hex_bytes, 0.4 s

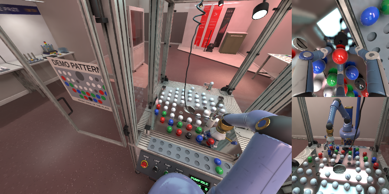R 479 703 352, 0 100 1, -99 0 -17, 51, tips 0 -34 146, 29 17 146, -28 16 146. Base. Head 20 39. Camera 778, 0 63 78, 100 0 0

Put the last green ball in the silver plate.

81780271C8008008009D08008008008008008007EE800801800800800800800
